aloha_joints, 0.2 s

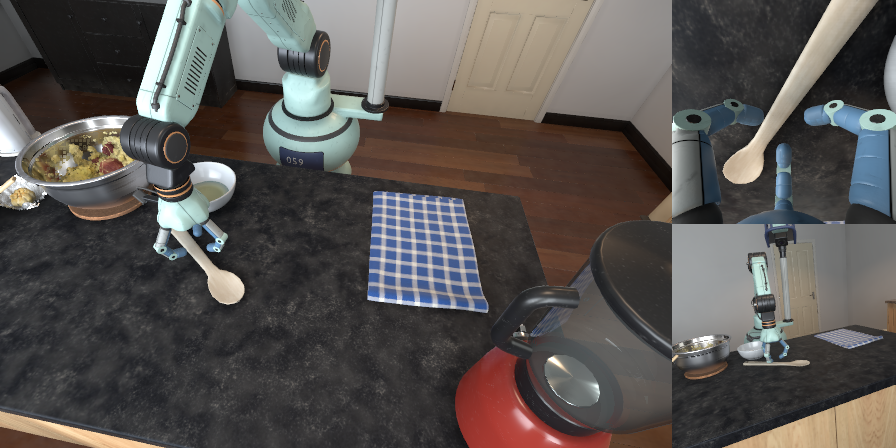R joints 10 37 88 1 48 -155, 542 -103 23, 0 -1 -100, -81 59 -1, 48, tips 0 -32 133, 28 16 133, -28 16 133. Torso joints 292. Camera 944 243 570, -69 -9 -72, -17 99 3
[0.182, 0.647, 1.530, 0.023, 0.843, -2.705, 0.34, 0.000, -0.032, 0.133, 0.028, 0.016, 0.133, -0.028, 0.016, 0.133, 0.292]

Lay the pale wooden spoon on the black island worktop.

[0.182, 0.659, 1.533, 0.026, 0.829, -2.707, 0.34, 0.000, -0.032, 0.132, 0.027, 0.016, 0.133, -0.027, 0.016, 0.133, 0.292]
